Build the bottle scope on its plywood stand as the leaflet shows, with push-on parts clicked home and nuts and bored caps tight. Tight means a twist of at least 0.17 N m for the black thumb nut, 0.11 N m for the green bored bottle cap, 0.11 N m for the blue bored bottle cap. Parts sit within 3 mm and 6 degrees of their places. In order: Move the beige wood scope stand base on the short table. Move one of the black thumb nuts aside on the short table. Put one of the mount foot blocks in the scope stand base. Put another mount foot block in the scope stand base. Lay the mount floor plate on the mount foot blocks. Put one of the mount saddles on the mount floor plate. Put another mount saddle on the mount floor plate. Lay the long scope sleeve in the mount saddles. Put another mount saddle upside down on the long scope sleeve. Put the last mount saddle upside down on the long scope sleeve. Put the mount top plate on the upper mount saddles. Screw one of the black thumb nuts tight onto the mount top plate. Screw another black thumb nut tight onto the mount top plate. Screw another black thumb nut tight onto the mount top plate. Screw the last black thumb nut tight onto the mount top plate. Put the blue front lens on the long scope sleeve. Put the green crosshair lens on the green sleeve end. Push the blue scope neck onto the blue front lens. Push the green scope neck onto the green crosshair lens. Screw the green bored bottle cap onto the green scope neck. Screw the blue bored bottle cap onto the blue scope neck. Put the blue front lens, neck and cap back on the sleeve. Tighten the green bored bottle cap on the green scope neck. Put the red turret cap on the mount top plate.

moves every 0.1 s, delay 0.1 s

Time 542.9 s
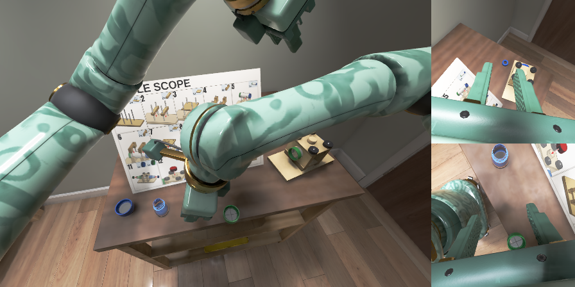C547 R482590292469595509508493599065e570525304 L532527341563561548556508417031e444543312 E503548

R439524504503510530500e486572501
R441523504502509528500e484572494
R447521503501507524500
R461517502501504518500
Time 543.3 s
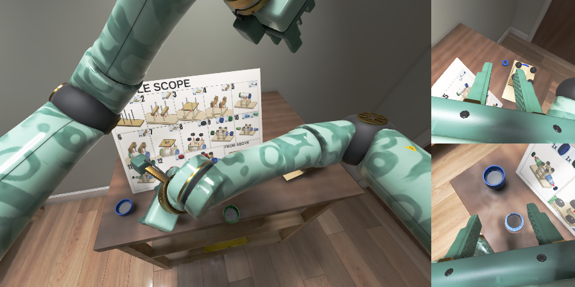C547 R453602295433572519525498597065e560560304 L532527341563561548556508417031e444543312 E503548

R476510502501503512500
R489504501
hold
R499500499500500501500
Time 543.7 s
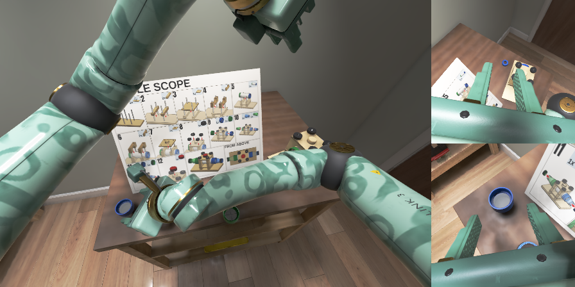C547 R447604295427565521527500596065e557568301 L532527341563561548556508417031e444543312 E503548

hold
hold
R494503501
R487507503
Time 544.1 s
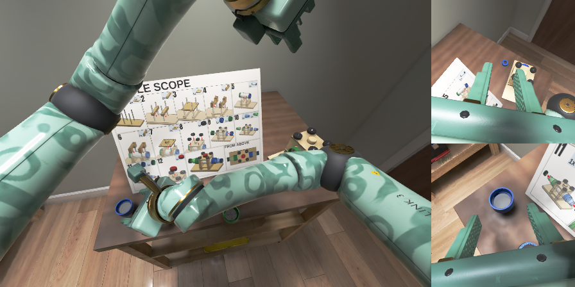C547 R446605295426564521527500596065e557569301 L532527341563561548556508417031e444543313 E503548

R481510504
R478511504
R481511503
R487509503
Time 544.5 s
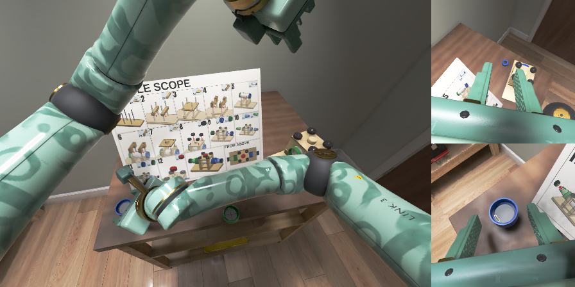C547 R437610297426565521527500596065e549572299 L532527341563561548556508417031e444543312 E503548

R491507503
R492506502
R495504500
hold
